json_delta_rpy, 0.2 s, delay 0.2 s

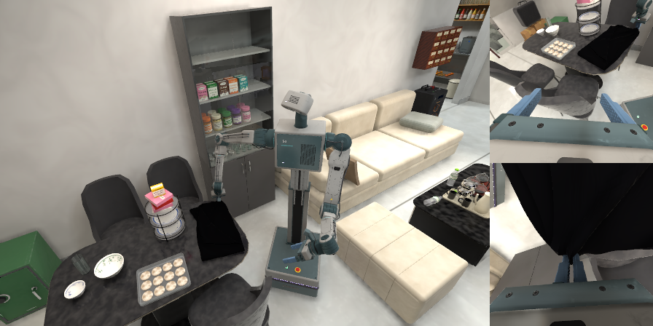R 35 -650 781, -27 -22 -94, 51 -86 5, 6. L 665 27 1099, 1 -83 -56, -94 19 -29, 110. Camera 1448 114 2162, -79 -28 -55, -28 96 -8

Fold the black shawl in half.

{"right": {"position": {"x": -0.8, "y": 0.3, "z": 0.1}, "rotation": {"roll": 0.2, "pitch": -0.5, "yaw": 0.3}, "grip": 0.16}}
